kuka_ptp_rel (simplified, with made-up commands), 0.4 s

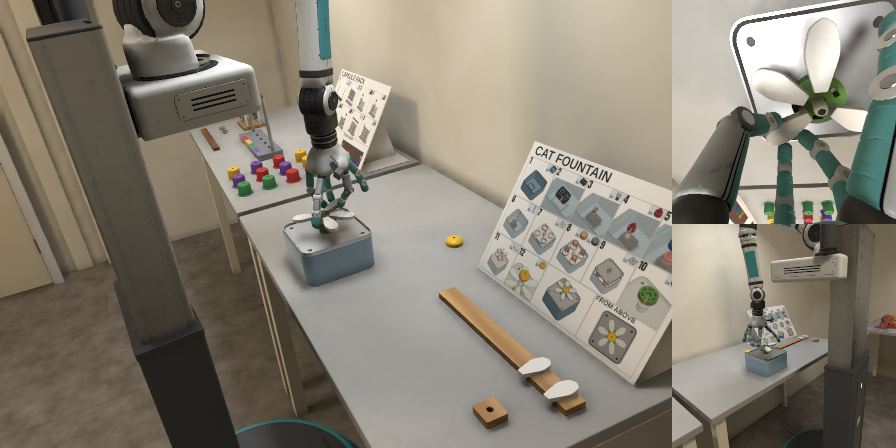R joints -16 56 131 -19 -11 -79, 363 104 147, 4 8 -100, -40 92 6, 30, tips 0 -17 147, 112 -36 130, 14 21 150, -15 23 150, -86 -28 147. Torso joints 973. Base. Camera -122 -983 686, 36 82 -45, 87 -46 -14

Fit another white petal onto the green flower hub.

PTP_REL {A1 1.67, A2 0.32, A3 -0.92, A4 -13.39, A5 0.86, A6 11.73}
GRIP(15.4)
